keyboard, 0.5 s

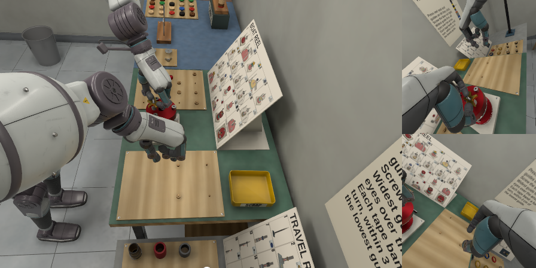R -47 560 366, 0 100 0, 100 0 7, 11, tips 22 36 153, 23 80 155, 9 55 92. L -96 601 598, 0 100 0, -77 0 64, 9, tips 24 -37 133, 27 -76 134, 9 -56 78. Base. Camera 728, 6 78 62, 100 -8 0

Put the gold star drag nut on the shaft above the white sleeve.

L> f1 thumb -1 6 3 index 0 -6 2
